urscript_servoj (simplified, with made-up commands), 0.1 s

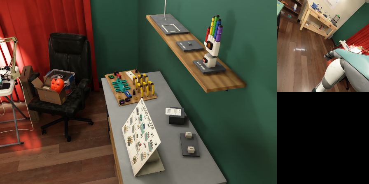R joints -56 -7 141 9 0, 267 330 200, 0 0 -100, 56 83 0, 96, tips 15 -19 119, 21 113 120, 4 114 121. Torso joints 602. Base. Camera -222 -342 1258, 81 -4 -58, -5 -100 0
servoj([-0.9722, -0.1291, 2.4649, 0.1569, 0.0022])
rq_move(0)
set_thumb([0.015, -0.019, 0.119])
set_index([0.021, 0.113, 0.120])
set_middle([0.004, 0.114, 0.121])
set_torso([0.602])
set_base([0.000, 0.000, 0.0000])

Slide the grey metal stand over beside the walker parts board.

servoj([-0.9685, -0.1284, 2.4646, 0.1562, -0.0008])
set_thumb([0.016, -0.019, 0.119])
set_middle([0.004, 0.113, 0.121])
set_base([0.000, 0.000, -0.1067])
